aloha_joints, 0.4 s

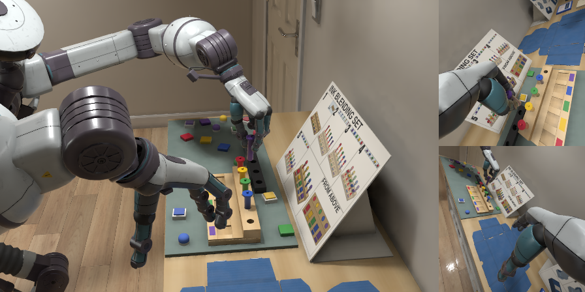R joints 88 112 -34 101 127 -75 -32, 499 -637 291, 0 0 -100, 87 50 0, 119, tips 21 -14 152, 30 130 154, 6 130 155. L joints 133 23 -83 98 80 -65 29, 750 -157 165, 1 -1 -100, -64 77 -1, 2, tips 22 -42 153, 25 -72 155, 9 -56 79. Torso joints 279. Base. Camera 443 -1235 763, 18 86 -48, 98 -22 -3
[2.316, 0.394, -1.442, 1.708, 1.395, -1.136, 0.498, 0.02, 0.022, -0.042, 0.153, 0.025, -0.072, 0.155, 0.009, -0.056, 0.079, 1.533, 1.959, -0.596, 1.759, 2.215, -1.301, -0.558, 1.00, 0.021, -0.014, 0.152, 0.030, 0.130, 0.154, 0.006, 0.130, 0.155, 0.279, 0.000, 0.000, 0.000]

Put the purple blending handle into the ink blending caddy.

[2.338, 0.206, -1.462, 1.642, 1.324, -1.146, 0.634, 0.00, 0.023, -0.052, 0.150, 0.026, -0.061, 0.151, 0.009, -0.056, 0.078, 1.535, 1.959, -0.599, 1.759, 2.216, -1.299, -0.560, 1.00, 0.021, -0.013, 0.152, 0.030, 0.130, 0.154, 0.006, 0.130, 0.155, 0.280, 0.000, 0.000, 0.000]
